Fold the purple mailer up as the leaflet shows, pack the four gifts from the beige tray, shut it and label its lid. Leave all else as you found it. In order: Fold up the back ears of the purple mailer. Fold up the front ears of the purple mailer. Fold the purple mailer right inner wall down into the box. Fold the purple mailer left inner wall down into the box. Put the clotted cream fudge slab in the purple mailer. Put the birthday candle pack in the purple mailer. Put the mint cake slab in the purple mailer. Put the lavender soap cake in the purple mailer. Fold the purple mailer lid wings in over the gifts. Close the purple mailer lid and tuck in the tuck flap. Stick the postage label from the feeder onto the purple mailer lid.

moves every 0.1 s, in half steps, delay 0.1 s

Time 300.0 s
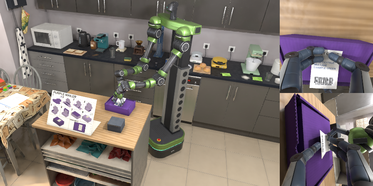C532 R460790697511542410484411457020t500478647i512516647m488515647e510757803 L453800675499600500407499536009t500513629i512487631m488487630e546748711

hold
Rt500503498 Li500500499
hold
R502498509 Lt500510507i500501500
R503498513
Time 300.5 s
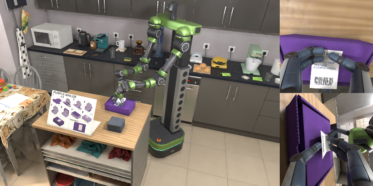C532 R460790698511542410484411456019t500479645i512516647m488515647e510757803 L453800675499600500407499536010t500514629i512487630m488487630e546748711

R507498518
R509496524
R509496526t500503498
R506496520t500502500
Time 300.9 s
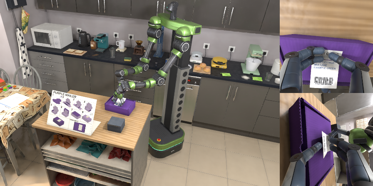C532 R461790700511542410484411456018t500480645i512516647m488515647e511758805 L453800675498600500407499536009t500514630i512487631m488487630e546748711

Rt500502501 Lt500510506
R500500500
hold
hold
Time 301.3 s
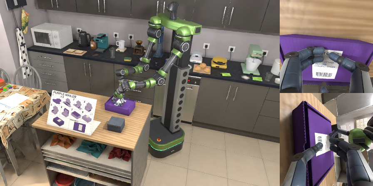C532 R462789702511543410484412456016t500483645i512516647m488515647e512758806 L453800675498600500406499535010t500514630i512487631m488487630e546748710

hold
hold
R498500500 Lt500509505
R498500498
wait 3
R512488533 L504506503
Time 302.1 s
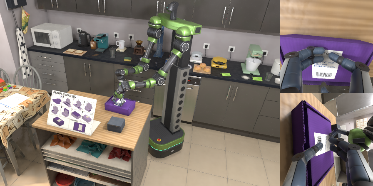C532 R462789702511542410484412456016t500483645i512516647m488515647e512758806 L453800675499600500407499535010t500514630i512487631m488487630e546748710

R521476566 L505494505501498496500
R526468591500500498500 L509488518500488498500
R526464601 L513486535500476498500
R523462607502500498500 L519490549500468498500t500503502
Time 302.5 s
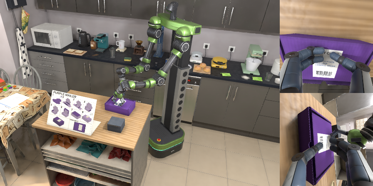C532 R464787708511543410484412456016t500483645i512516647m488515647e516761812 L453800675499600500406499535013t500517632i512487631m488487630e546748711

R521462608 L520494553498466500500t500497498
R517462608 L520502553498466500500t500493496
R516466603 L519512549500466500500t500493495
R512472584500502502500 L514522533500476500500t500495497
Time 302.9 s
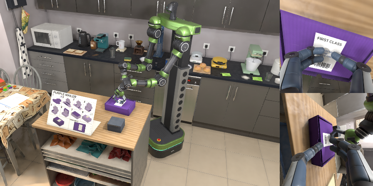C532 R467780728511544411483412455016t500483645i512516647m488515647e524764821 L456798683500600500401500515015t500519633i512487631m488487630e552753717

R510480563497502504500 L509526518
R507488536 L503518507
hold
hold
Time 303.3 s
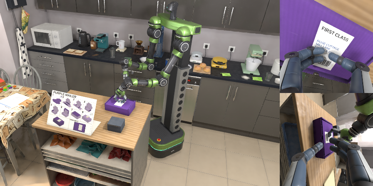C532 R469776740509543410484412456016t500483645i512516647m488515647e529765827 L457801687499600500400499505009t500513629i512487631m488487630e554755720

hold
L505500503
L507488506t500501502
L511484517
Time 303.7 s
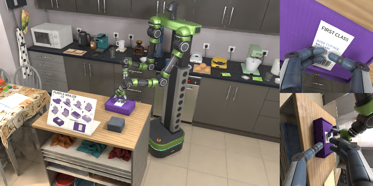C532 R469776740510543410484412456016t500483645i512516647m488515647e529765827 L457801687499600500400499505009t500513629i512488631m488487630e554755720

L514484529
L517494536
L515506536
L511518525t500500499
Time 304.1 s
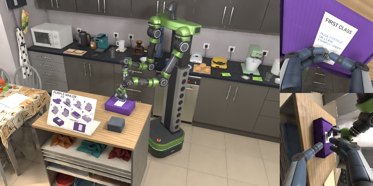C532 R469776740510543410484412456016t500483645i512516647m488515647e529765827 L459799692500600500400500505010t500514630i512487631m488487630e556757722

L505522513
L503518505
L504512503
Lt500501502
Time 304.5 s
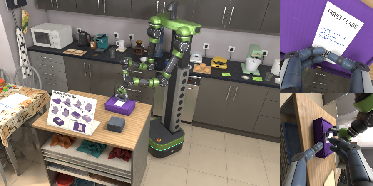C532 R469776740510543410484412456016t500483645i512516647m488515647e529765827 L460801694499600500400499505008t500513628i512488630m488487630e558757724

L504508501
L504494501
L506482501
L504480501t500502502
Lt500501501
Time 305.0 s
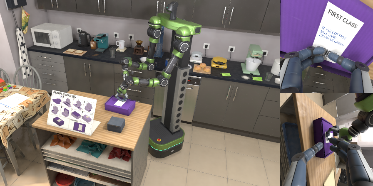C532 R469776740510543410484412456016t500483645i512516647m488515647e529765827 L460800694500600500400500505009t500514630i512487631m488487630e558757724

Lt500500499
hold
hold
hold
hold
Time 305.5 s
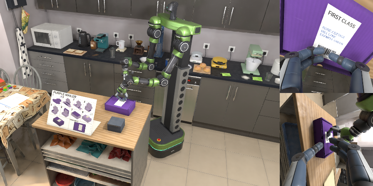C532 R469776740510543410484412456016t500483645i512516647m488515647e529765827 L460799694500600500400500505009t500514629i512487631m488487630e558757724

hold
R504498503
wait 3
L503492505500512500500t500505501i500495500m500496500
L505486507500526500500t500513501i500487500m500487500
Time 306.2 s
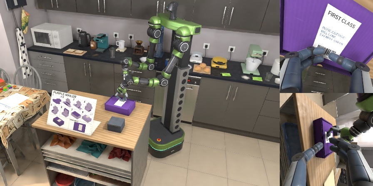C532 R469776740509543410484412456016t500483645i512516647m488515647e529765827 L460799694500600500400500505009t500514629i512487631m488487630e558757724

L504486509500536500500t500521503i500479502m500479503
L506490509500540500500t500519506i500480506m500480506
L506492509500542500500
L506494509500542500500
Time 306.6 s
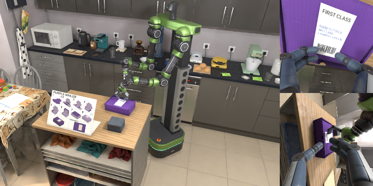C532 R469776740510543410484412456016t500483645i512516647m488515647e529765827 L461797695500600500402500522045t500532632i512470633m488470634e557757723

R502498500 L506504509502542500500
L504516509502538500500
L505524507502528500500
L504526503
